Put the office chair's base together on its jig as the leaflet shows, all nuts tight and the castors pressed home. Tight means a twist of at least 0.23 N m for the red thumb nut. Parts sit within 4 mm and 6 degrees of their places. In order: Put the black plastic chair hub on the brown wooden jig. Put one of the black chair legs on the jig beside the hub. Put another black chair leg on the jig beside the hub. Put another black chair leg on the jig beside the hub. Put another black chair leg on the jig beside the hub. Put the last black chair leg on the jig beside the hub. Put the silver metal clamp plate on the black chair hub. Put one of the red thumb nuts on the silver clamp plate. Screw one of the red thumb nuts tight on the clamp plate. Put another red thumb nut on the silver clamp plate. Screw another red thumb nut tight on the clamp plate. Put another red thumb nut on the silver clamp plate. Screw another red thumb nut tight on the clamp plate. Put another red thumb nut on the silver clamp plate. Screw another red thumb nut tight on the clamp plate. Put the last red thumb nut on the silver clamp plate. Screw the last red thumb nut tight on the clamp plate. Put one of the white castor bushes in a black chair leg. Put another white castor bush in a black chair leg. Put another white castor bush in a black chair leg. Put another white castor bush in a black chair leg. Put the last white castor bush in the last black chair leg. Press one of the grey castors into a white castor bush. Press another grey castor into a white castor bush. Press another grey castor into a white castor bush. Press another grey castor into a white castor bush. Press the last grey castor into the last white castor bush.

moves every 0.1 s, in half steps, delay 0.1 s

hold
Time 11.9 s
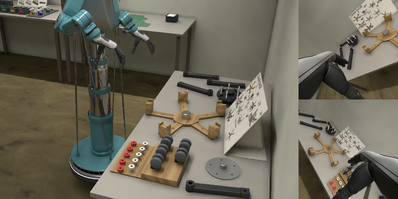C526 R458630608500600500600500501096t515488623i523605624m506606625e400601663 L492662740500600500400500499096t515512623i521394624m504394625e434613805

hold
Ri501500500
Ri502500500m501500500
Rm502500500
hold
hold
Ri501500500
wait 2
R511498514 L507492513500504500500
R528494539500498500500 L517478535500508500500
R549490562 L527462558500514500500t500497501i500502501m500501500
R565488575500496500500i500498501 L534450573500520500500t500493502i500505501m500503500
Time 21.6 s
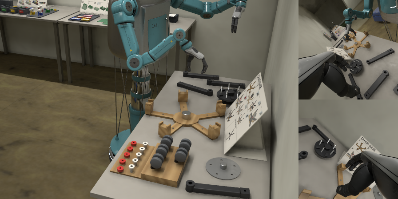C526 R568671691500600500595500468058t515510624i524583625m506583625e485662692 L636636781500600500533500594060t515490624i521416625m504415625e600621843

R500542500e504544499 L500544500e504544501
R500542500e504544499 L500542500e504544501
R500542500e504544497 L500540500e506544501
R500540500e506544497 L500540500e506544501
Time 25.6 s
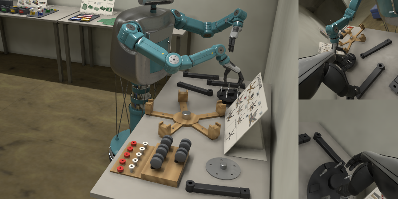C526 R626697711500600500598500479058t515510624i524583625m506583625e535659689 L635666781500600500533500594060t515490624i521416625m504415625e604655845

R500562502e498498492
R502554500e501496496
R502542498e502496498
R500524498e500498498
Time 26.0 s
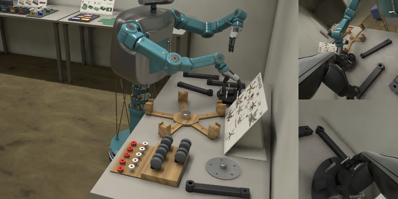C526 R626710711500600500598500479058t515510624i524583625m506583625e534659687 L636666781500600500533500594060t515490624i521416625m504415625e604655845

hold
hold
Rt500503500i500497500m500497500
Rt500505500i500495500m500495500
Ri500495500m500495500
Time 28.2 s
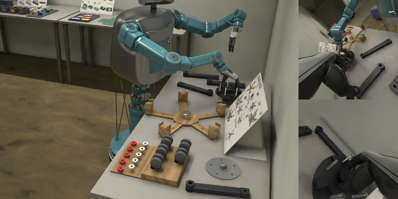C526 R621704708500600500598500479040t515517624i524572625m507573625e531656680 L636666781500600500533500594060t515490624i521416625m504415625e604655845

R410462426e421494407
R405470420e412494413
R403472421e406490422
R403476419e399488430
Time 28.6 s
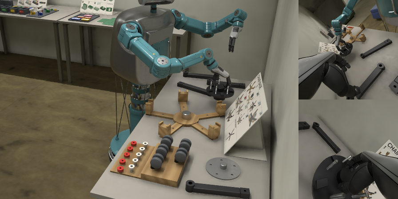C526 R604697693501600500598499479040t515517624i524572625m507573625e516655661 L636666781500600500533500594060t515490624i521416625m504415625e604655845

R403480419e395484439
R401486419500498502500e390480448
R401488419e384478457
R405492420e384474467
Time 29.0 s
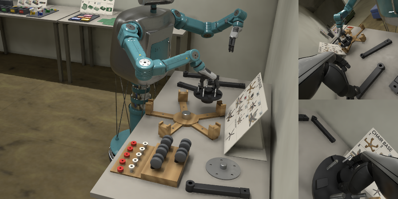C526 R586693679501600500598499479040t515517624i524572625m507573625e493652648 L636666781500600500533500594060t515490624i521416625m504415625e604655845

R410496426e390472478
R420500432500500500500e400472487
R428506441
R444516454
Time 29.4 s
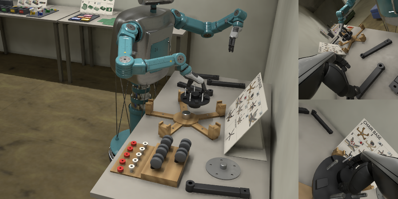C526 R564693661501600500598499480040t515517624i524572625m507573625e470647643 L636666781500600500533500594060t515490624i521416625m504415625e604655845

R461526467
R480520481
hold
hold
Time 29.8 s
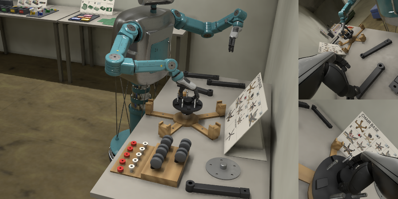C526 R555698653501600500598499480040t515517624i524572625m507573625e459645644 L636666781500600500533500594060t515490624i521416625m504415625e604655845

hold
hold
hold
hold
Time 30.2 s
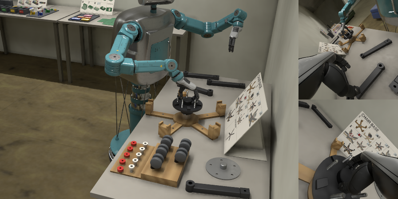C526 R555698653501600500598499480040t515517624i524572625m507573626e459645644 L636666781500600500533500594060t515490624i521416625m504415625e604655845

R498500502498498500500
R497504505
R495504505498498500500
hold
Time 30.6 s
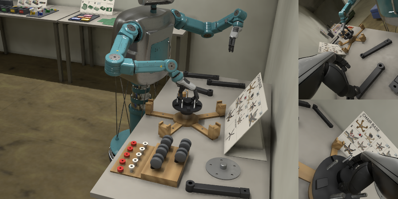C526 R555698654500600499598499481040t515517624i524572625m507573626e459645644 L636666781500600500533500594060t515490624i521416625m504415625e604655845

R498500502
R500504502
R498510502
R498516502
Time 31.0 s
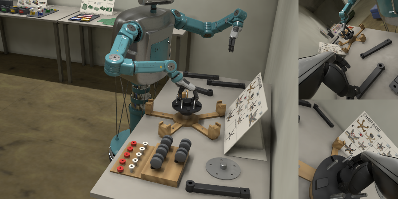C526 R554699654500600499598499482040t515517624i524572625m507573626e459645644 L636666781500600500533500594060t515490624i521416625m504415625e604655845

R498520502
R500522502
R500524500
R500522500
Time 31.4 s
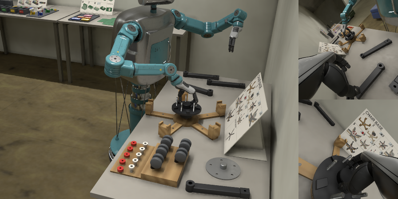C526 R554705654501600499598499481040t515518624i524572625m507573625e459647644 L636666781500600500533500594060t515490624i521416625m504415625e604655845

R500512500
R500502502
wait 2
R500500502t501514498i499493499m500493498
Rt501500500i500500501m500499500
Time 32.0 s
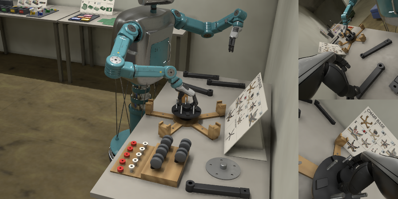C526 R554707654500600499598499481040t515518624i524572625m507573625e460648645 L636666781500600500533500594060t515490624i521416625m504415625e604655845

Rt500499500i500501500m500501500
Rt500499500i500502500m500502500
Rt500499500m500502500
Rt501498500i500503500m500502500
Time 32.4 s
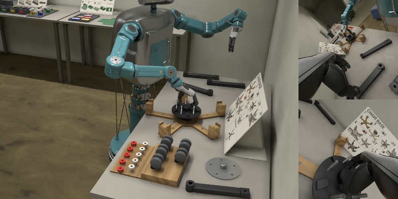C526 R555707654501600499598499481045t515515624i524574626m506575626e460648645 L636666781500600500533500594060t515490624i521416625m504415625e604655845

Rt501493500i500508500m500509500
Ri500509500
Rt500496500
hold
hold
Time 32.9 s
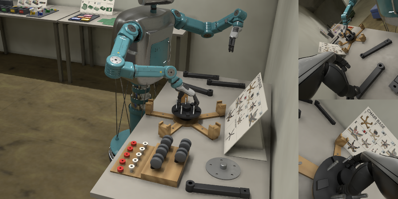C526 R555707654501600499598499482059t515509625i524583626m506584626e460648645 L636666781500600500533500594060t515490624i521416625m504415625e604655845

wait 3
Lt500501500i500499500
Lt500506501i501493501m500497500
Lt500513501i501489501m501489501
Rt499499499 Lt500518499i502483499m502483500
Lt500515498i502485498m502483500
Lm501489499
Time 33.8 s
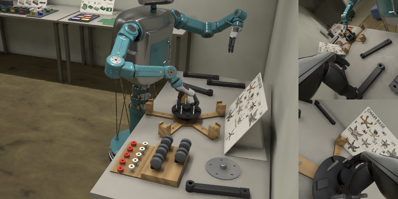C526 R555707654500600499598499481060t515510624i524584626m506584626e460648645 L636666781500600500533500594084t515503625i522404626m505405626e604655845

R498500500 Lt500504499
Rt500498500
hold
R498484500 L497512496t500498501i500503501m500502500
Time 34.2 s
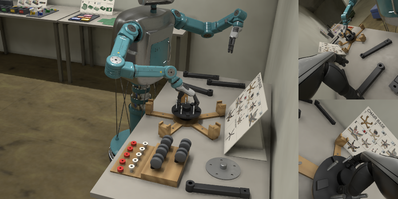C526 R555707654500600499598499481059t515510624i524584626m506584626e460648645 L636666781500600500533500594096t515512623i524394624m506394625e604655845

R498456500t500497500 L494536489500496500500
R495428497500494500500 L492562479500494500500t500491501i500505501m500505500
R488412492500484500500t501497501 L488580472500492500500t500489501i500506501m500510500
R476408480500466500500t501500501 L486590468500490500500t500488500i500510500m500512500
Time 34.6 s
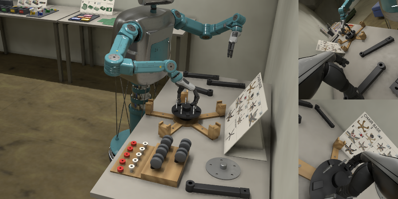C526 R554697654500600498599499485061t514508624i524584626m506584626e459645644 L634676778500600500530500595094t515507624i524399625m506398625e602658845

R462410471500444502500 L486594470500490500500i500511500m500512500
R452414462502428502500t500502500 L488592472500490500500i500510499m500512500
R449418457502420502500 L491590475500490498500t500497499i500509500m500505500
R449424455502422502500 L492584479500490498500t500496500i500505500m500505500
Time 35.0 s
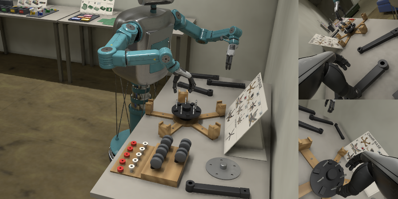C526 R545678648500600499596500526060t515509625i524584626m506584626e452636644 L632695772500600500523500597069t515496624i524412625m506414625e597667846

R451436458502434500500 L495574485t500495500i500503500
R459454467502452500500 L498556490500496500500t500496500
R476476480502474502500 L497530496t500499500
R493494493500492502500 Lt500493500i500505500m500504500
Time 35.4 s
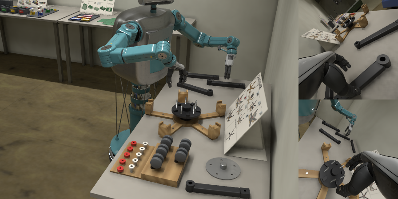C526 R536666640501600500577499564060t515509625i524584626m506584626e453634643 L631709769500600500519500598060t515491624i524416625m506417625e593673845

Lt500499500i500501500m500501500
Lt500499500i500499500m500499500
hold
Lt500501500
hold
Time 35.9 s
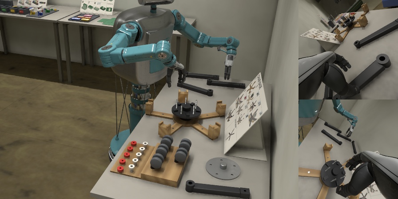C526 R535666640500600500576500565060t515509625i524584626m506584626e454634643 L631709769500600500519500598057t515489625i524417625m506417625e593673845

R500502498
hold
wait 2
L500520500
L500542500
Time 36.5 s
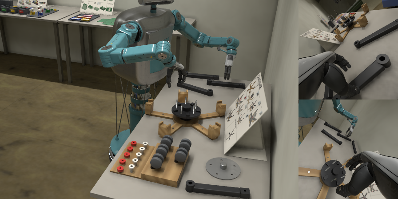C526 R535666639500600500576500564060t515509625i524584626m506584626e454634643 L631709769500600500519500598058t515490625i524417625m506417625e593673845

L500554500
L500550502
L500544502
L502534502
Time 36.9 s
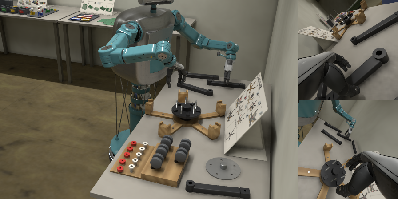C526 R535666639500600500576500564060t515509625i524584626m506584626e454634643 L631719769500600500519500598058t515490625i524417625m506417625e591676844

L502518500
L500506500
hold
Lt500497500i500503500m500503500
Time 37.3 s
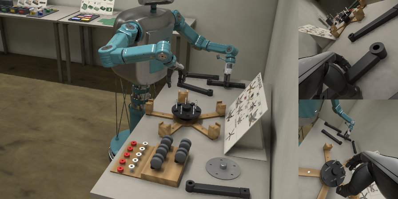C526 R535666639500600500576500564060t515509625i524584626m506584626e454634643 L631724769500600500519500598058t515490625i524417625m506417625e590677843

Lt500495500i500505500m500505500
Li500505500
Lt500496500i500505500m500505500
Lt500496500i500505500m500505500
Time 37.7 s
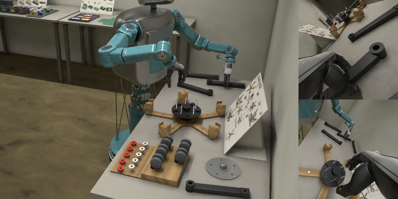C526 R535666639500600500576500564060t515509625i524584626m506584626e454634643 L631724769500600500519500598050t515486625i524421625m506421625e590677843

Lt500496500i500505500m500505500
Lt500496500i500505500m500505500
Lt500496500i500505500m500505500
Lt500496500i500505500m500505500
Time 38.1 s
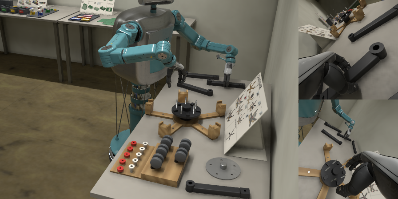C526 R535666639500600500576500564060t515509625i524584626m506584626e454634643 L631724769500600500519500598038t515481625i524428625m506428625e590677843

Lt500495500i500505500m500505500
Lt500495500i500505500m500505500
Lt500499500i500501500m500501500
Lt501488498i499505499m500505498
Lt502478494i499510497m500510496
Lt502471490i498514495m500513494
hold
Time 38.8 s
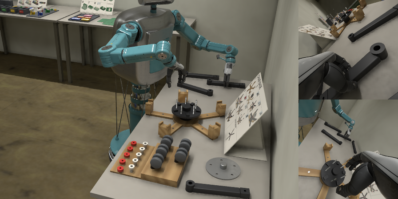C526 R535666639500600500576500564060t515509625i524584626m506584626e454634643 L631724769500600500519500598028t516476624i524433625m506432625e590677843

Lt502471490i498515495m499515494
Li499515496m499515495
hold
L498496498500502500500
L485482487500506500500
L472466473498510500500
L454458454498516500500
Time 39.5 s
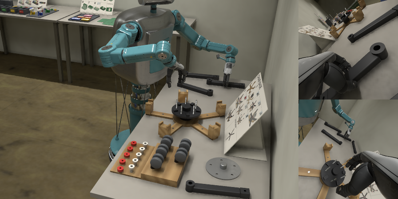C526 R536666639500600500576500564060t515509625i524584626m506584626e454634643 L630722768500600500520500598028t515476624i524433625m506433625e590677843

L439456438500526500500
L425456427500536500500
L417456420500542500500
L413456417500546500500
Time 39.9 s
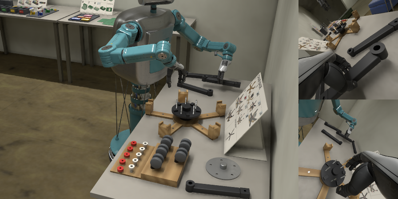C526 R535666639500600500576500564060t515509625i524584626m506584626e454634643 L620715758500600500534500594028t515476624i524433625m506433625e593678837

L413456417500548500500
L413456417500552502500
L410456415500554502500
L408458414498554500500
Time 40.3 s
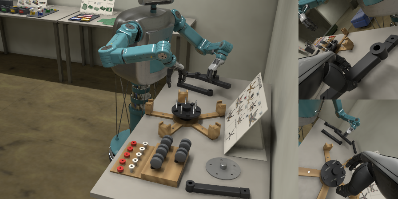C526 R535666639500600500576500564060t515509625i524584626m506584626e454634643 L601706741501600500564500577028t515476624i524433625m506433625e597678818

L408460414500552500500
L408464414500550500500
L410466413500550500500e495446387
L413470417498548502500e501424398
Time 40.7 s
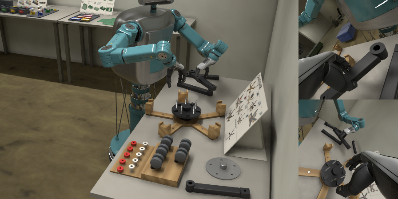C526 R535666639500600500576500564060t515509625i524584626m506584626e454634643 L579696721500600500591500543028t515476624i524433625m506433625e596673793

L418472424498542500500e485428401
L426476431498534500500e470440408
R500500500 L433482438498528500500e468440421
L448498451500522500500e472450440
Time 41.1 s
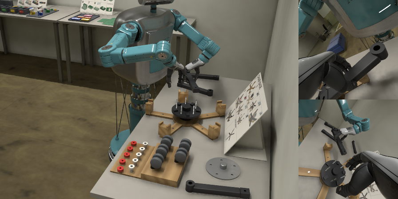C526 R535666639500600500576500564060t515509625i524584626m506584626e454634643 L562691704500600500599500512028t515476624i524433625m506433625e592659771

L465512464500514500500t504471490e474468458
L482510481498508500500e484486479
L495502493498502500500e495494495
hold
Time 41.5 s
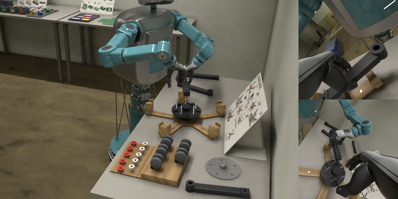C526 R536666639500600500576500564060t515509625i524584626m506584626e454634643 L554692696500600500600500500028t516476624i524433625m506433625e587651761

hold
hold
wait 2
L499502494498502502500
L498504488496502503500e497492493
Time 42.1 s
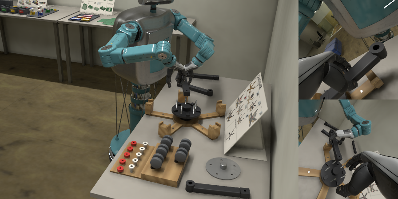C526 R536666639500600500576500564060t515509625i524584626m506584626e454634643 L554692696500600500600500500028t516476624i524433625m506433625e587651762

L498504490
hold
hold
L500498500
